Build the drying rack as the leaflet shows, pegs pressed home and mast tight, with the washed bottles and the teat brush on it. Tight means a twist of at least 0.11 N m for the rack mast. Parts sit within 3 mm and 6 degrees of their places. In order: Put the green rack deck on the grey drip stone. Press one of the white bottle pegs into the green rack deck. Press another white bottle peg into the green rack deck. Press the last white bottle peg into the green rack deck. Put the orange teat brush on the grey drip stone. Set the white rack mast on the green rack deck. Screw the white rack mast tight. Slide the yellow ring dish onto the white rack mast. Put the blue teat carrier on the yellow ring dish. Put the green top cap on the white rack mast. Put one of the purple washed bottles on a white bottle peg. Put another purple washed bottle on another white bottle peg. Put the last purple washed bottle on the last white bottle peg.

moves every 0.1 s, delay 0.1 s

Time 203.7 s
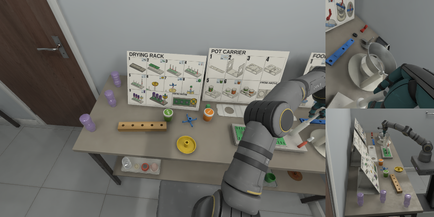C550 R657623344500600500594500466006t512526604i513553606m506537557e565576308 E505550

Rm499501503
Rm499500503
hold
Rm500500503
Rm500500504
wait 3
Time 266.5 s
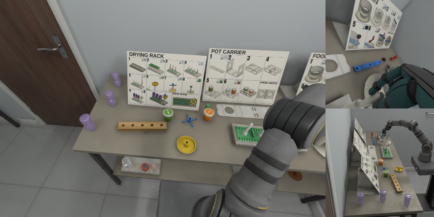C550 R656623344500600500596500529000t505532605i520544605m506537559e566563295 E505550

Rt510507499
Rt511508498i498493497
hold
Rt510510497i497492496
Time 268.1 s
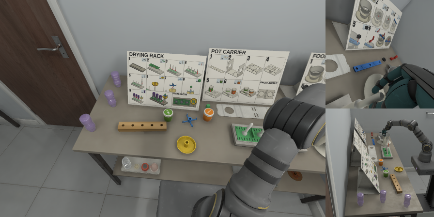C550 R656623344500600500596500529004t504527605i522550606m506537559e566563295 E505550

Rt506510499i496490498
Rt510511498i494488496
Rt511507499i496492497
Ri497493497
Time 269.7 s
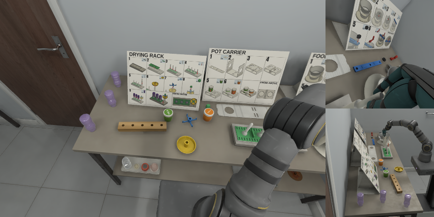C550 R656623344500600500596500529007t513525605i513552606m506537559e566563295 E505550

Rt490503500i509497500
Rt491505500i509495500
Rt496506499i504494499
Rt503509499i498492498
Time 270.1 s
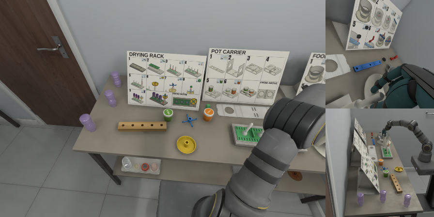C550 R656623344500600500596500529003t503527605i523549606m506537559e566563295 E505550

Rt509511498i495489497
Rt510511498i495489497
Rt510507499i496493498
Ri497493497
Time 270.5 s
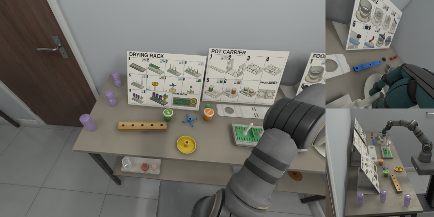C550 R656623344500600500596500529000t505531605i520544606m506537559e566563295 E505550

Rt510508498
Rt510509497i498492496
Rt510510496i497492496
Rt510511496i497491496
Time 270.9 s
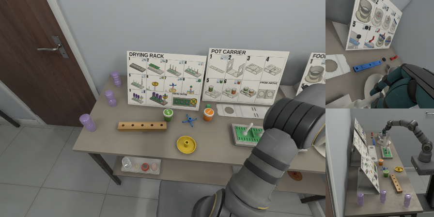C550 R656623344500600500596500529000t507530605i518545605m506537559e566563295 E505550

hold
hold
Rt509513496
Rt505498500i498504500
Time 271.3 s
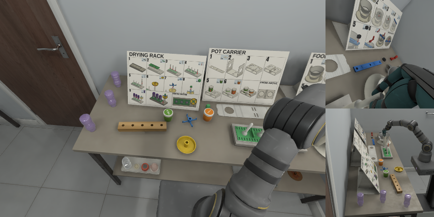C550 R656623344500600500596500529001t509528605i515546606m506537559e566563295 E505550

Rt504496500i498506500
Rt502496500i499505500
Rt497498500i504503500
Rt492502500i508499500
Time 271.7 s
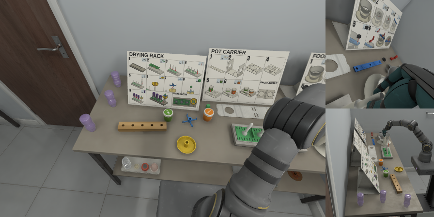C550 R656623344500600500596500529007t512525605i514552605m506537559e566563295 E505550

Rt490505500i509496500
Rt493506500i506495500
Rt500508499i501493499
Rt507510498i496490497
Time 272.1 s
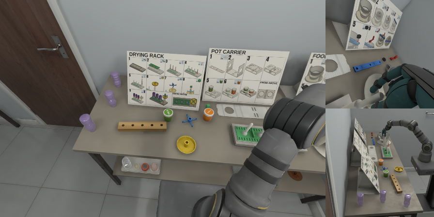C550 R656623344500600500596500529001t503529605i523548606m506537559e566563295 E505550

Rt510511498i494488496
Rt510507499i496493498
R500500501t510507499
Rt510508498i498493497
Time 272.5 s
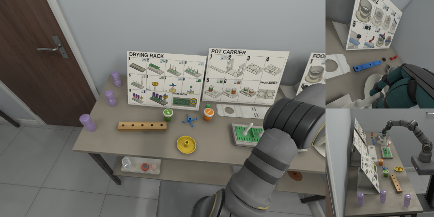C550 R656623344500600500596500529000t505531605i519544605m506537559e566563295 E505550

Rt510509497i497492496
hold
Rt510511497
Rt510512496i498491496
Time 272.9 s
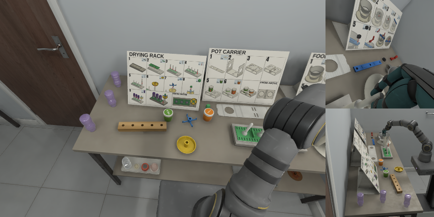C550 R656623344500600500596500529000t507530605i517546605m506537559e566563295 E505550

hold
hold
Rt506499500i499502500
Rt505496500i499505500
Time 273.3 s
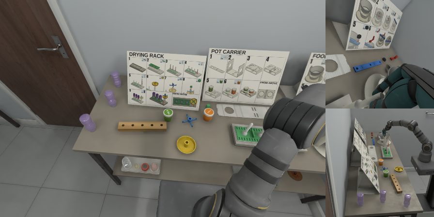C550 R656623344500600500596500529002t510528605i514547605m506537559e566563295 E505550

Ri499505500
Rt498498500i502503500
Rt493500500i507500500
Rt490503500i510497500
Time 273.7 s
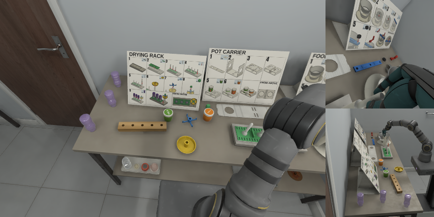C550 R656623344500600500596500529007t510525605i516552605m506537559e566563295 E505550

Rt491505500i508496500
Rt497507500i503494500
Rt504510499i497491498
Rt509512498i494488496
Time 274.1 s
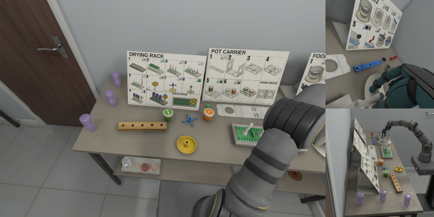C550 R656623344500600500596500529000t504531605i522545605m506537559e566563295 E505550

Rt511508499i495491497
Ri497493498
Rt510507498i497493497
Rt510508497
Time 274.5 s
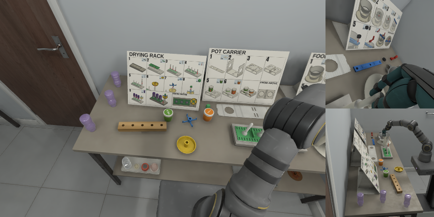C550 R656623344500600500596500529000t505531605i520544606m506537559e566563295 E505550

Rt511509497i497492496
Rt511510497
Ri498492496
Rt511512496
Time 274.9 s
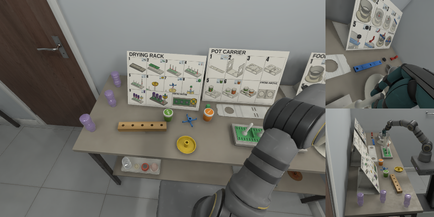C550 R656623344500600500596500529000t505530604i517545605m506537559e566563295 E505550

Rt512512496
Rt508499501i497503501
Rt509496501i497506501
Rt509495500i498507500
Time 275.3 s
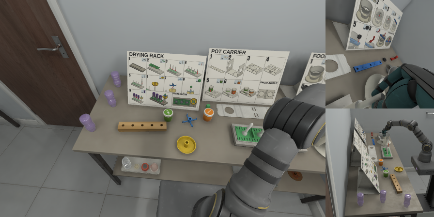C550 R657623344500600500596500529001t507529605i514547606m506537559e566563295 E505550

R499500501t503497500i500504500
Rt496499500i505502500
Rt491502500i509498500
Rt490505500i509495500
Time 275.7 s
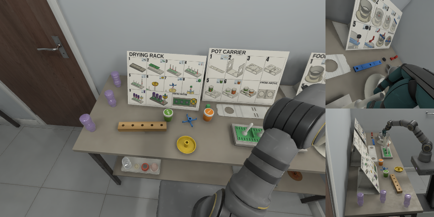C550 R656623344500600500596500529007t508525605i518552606m506537559e566563295 E505550

Rt494506500i505494500
Rt501508499i499492498
Rt508511499i495489497
Rt510511498i494489496
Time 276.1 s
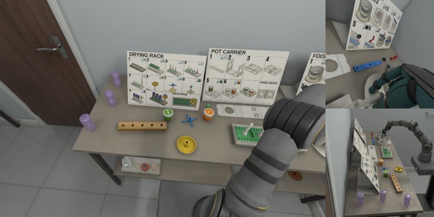C550 R656623344500600500596500529000t505533605i521543605m506537559e566563295 E505550

Rt510506499i496493498
Ri498494498
Rt510507498i498494497
Ri498493496
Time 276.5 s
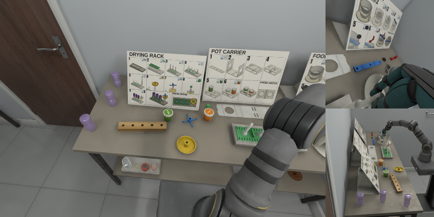C550 R656623344500600500596500529000t506532605i518545605m506537559e566563295 E505550

Rt510509497i498492496
Ri498492496
Rt511510496i498491496
hold
hold
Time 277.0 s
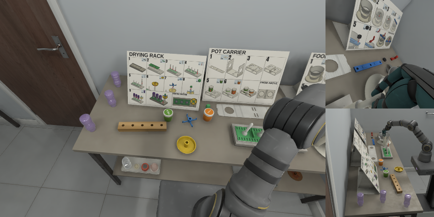C550 R656623344500600500596500529000t506531604i515545605m506537559e566563295 E505550

Rt508507498i500494498
Rt508499500i499502500
Rt508493501i498508501
hold
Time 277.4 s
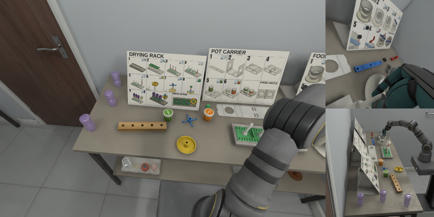C550 R656623344500600500596500529004t511526605i514550605m506537559e566563295 E505550

hold
Ri500502500
Rt500499500
Rt500501500
Rt500501500m500500501
Ri499501500m500500502
hold
Rt499498500i499503500m500500502
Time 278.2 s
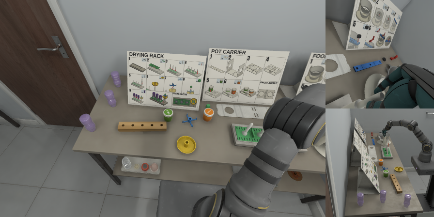C550 R656623344500600500596500529007t513525605i513554606m506537561e566563295 E505550

hold
R500500500
Rt500499500
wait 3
R500501500
hold
hold
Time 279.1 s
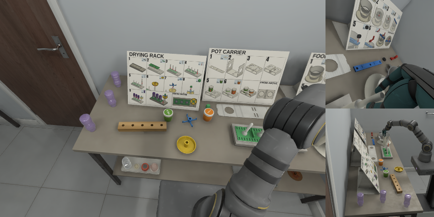C550 R656623344500600500596500529011t513523605i512556606m506537562e566563295 E505550

R500501500
hold
hold
hold
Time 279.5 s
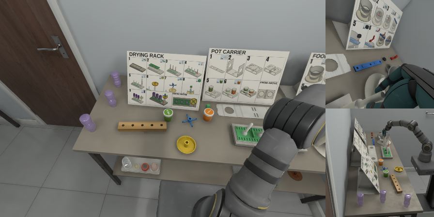C550 R656624344500600500596500529011t513523605i512556606m506537562e566563295 E505550

R500501500
hold
hold
R500501501
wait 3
R500499500
R500498500m499500501
hold
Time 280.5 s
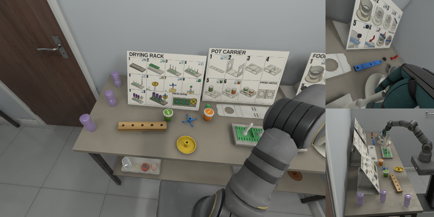C550 R657624344500600500596500529011t513523605i512556606m506537562e566563295 E505550

R500497500
R500497500
hold
R500498500
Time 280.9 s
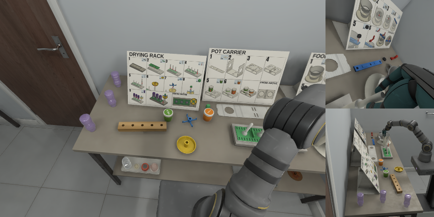C550 R656623344500600500596500529011t513523605i513556606m505537563e566563295 E505550

hold
hold
hold
Rt500503500i500496500
Rt500506500i501494500
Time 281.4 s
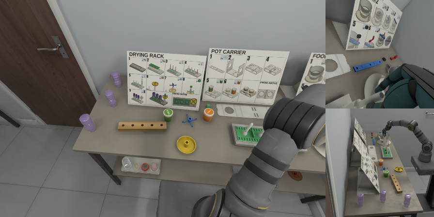C550 R656623344500600500596500529010t513523605i513555606m505537563e566563295 E505550

Ri501494500
Rt500505500i501494500
Rt500500499i500494500
R500500501t500502500
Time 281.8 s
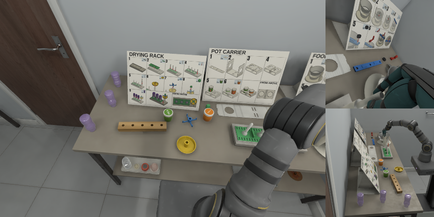C550 R656623344500600500596500529003t513527605i513549606m505537563e566563295 E505550

Rt501507498i501494497m501500499
Rt501512497i502490496m501500497
Rt501515495i502488494
Ri502488495m500500497
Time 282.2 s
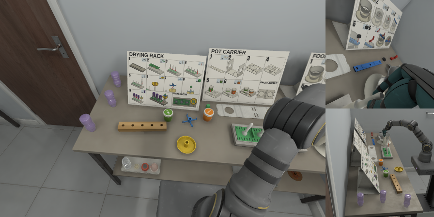C550 R656623344500600500596500529002t513528605i514548606m506537561e566563295 E505550

Ri502487495m500500497
hold
Rm500500497
hold
hold
Rm500500498
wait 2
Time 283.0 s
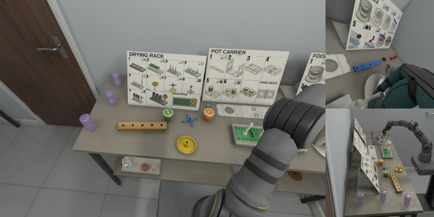C550 R656623344500600500596500529001t512529604i513548605m506537555e566563295 E505550

Rm500500498
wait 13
R500500500500504500500
R500500500500510500500
R500500500500515500500
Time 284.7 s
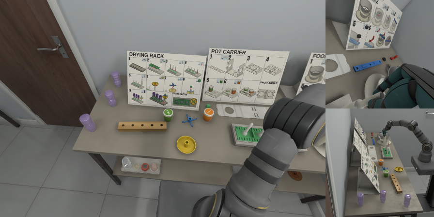C550 R656623344500600500596500527001t512529604i513548605m506537553e565564296 E505550

R500500500500518500500
R500499500500519500500
R500500500500520500500
R500499500500520500500
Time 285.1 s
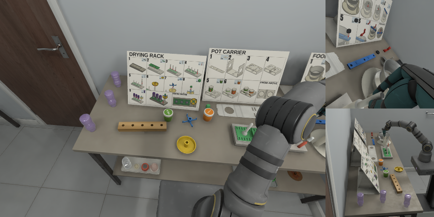C550 R656623344500600501600500506001t511529604i513548605m506537553e564567300 E505550

R500500500499520500500t504513496m500501499
R500500500499519500500
R500500500499516500500
R500500500500510500500t507514496
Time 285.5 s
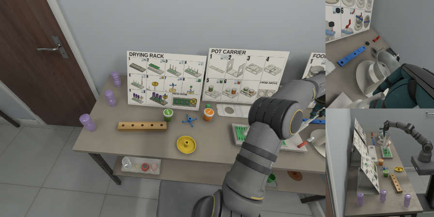C550 R657623344500600500598500481001t509529604i513547605m506538552e564572305 E505550

hold
Rt507510497i501492497
Rt508511497i502491497
Rt508513496i502490496
Rt505510497i501492497
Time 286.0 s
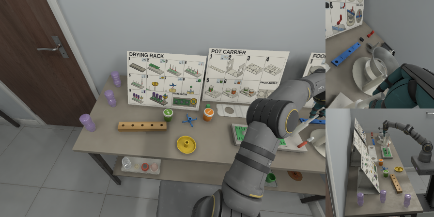C550 R657623345500600500597500477003t509527604i514549606m506538552e565573305 E505550

Rt501503499i500497499
Rt499499500i499501500
Rt499499500i499501500
Rt500498500i499502500
Rt500498500i499502500
Ri500502500
hold
Rt502501500i500501500m500500502
Rt503501500i500501500m500499506
Rm500499504
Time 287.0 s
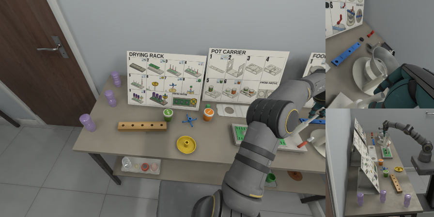C550 R657623344500600500597500477006t511526605i513552606m506537556e565573305 E505550

Rm500499506
Rt501501500m499501503
Rm499501503
Rm500500502
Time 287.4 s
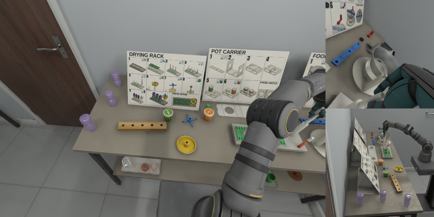C550 R657623344500600500597500477006t512526605i513552606m505538560e565573305 E505550

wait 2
R500499500500493500500m500500501
R500499500500481500500
R500500500500470500500
R500500499500463500500
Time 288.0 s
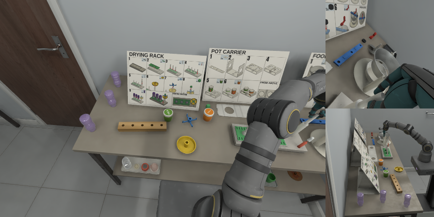C550 R657623344500600500600500495005t512526605i513552606m505537562e564569302 E505550

R500500500501461500500
R500499499501461500500
R500499500501462499500
R500498500501463499500
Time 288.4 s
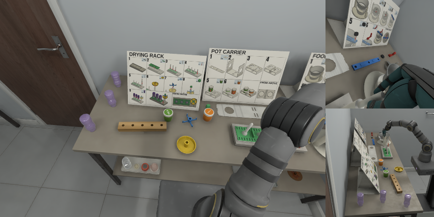C550 R656623344500600500594500534005t512526605i513552606m505537562e568562292 E505550

R501498501501464499500
R501499500500468500500
R501499500500478500500
R500499500
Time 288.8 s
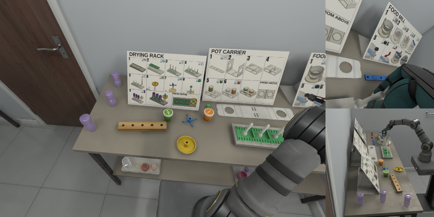C550 R657623344501600500571499571005t512526605i513552606m505537562e574561285 E505550

hold
hold
hold
hold
hold
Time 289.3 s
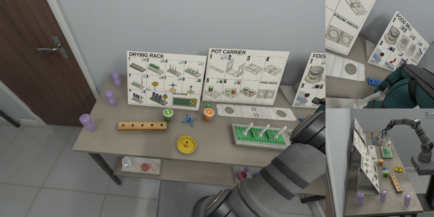C550 R656623344501600500569499573005t512526605i513552606m505537562e575562284 E505550

Rt500504500i500496500
Rt500506500i500494500
Rt500501500i500494500
R500500501t501503499i501497499
Rt501508497i501493497
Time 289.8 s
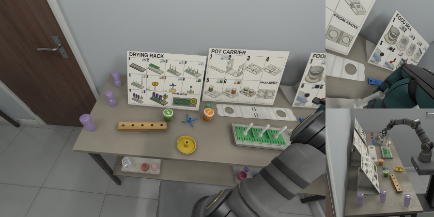C550 R657623344501600500569499573003t512527605i513549606m505537562e575562284 E505550

Rt501513496i502489495m500500497
Rt501514495i502487495
hold
Rm500500497
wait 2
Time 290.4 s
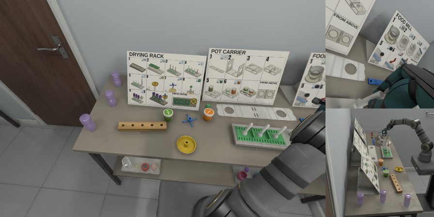C550 R656623344500600500569499573001t512529604i513548605m505537557e575562284 E505550

Rm500500497
hold
hold
Rm500500498
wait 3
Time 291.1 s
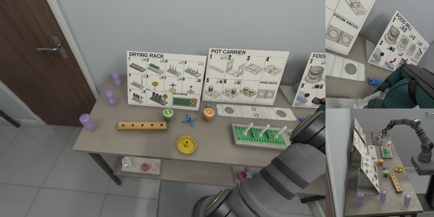C550 R656623344500600500569499573001t512529604i513548605m506537553e575562284 E505550

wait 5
R500499500500502500500
R499500500500513500500
R499500500500524500500
R499500500500533500500
R499500500500537500500
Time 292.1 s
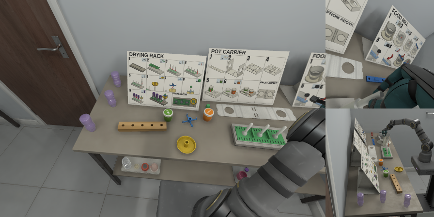C550 R656623344500600501580500560001t511529604i513548605m506537553e571561288 E505550

R500500500500539500500
R500500500500539500500t505513496m500501499
R500500500499539500500
R499500500499540500500
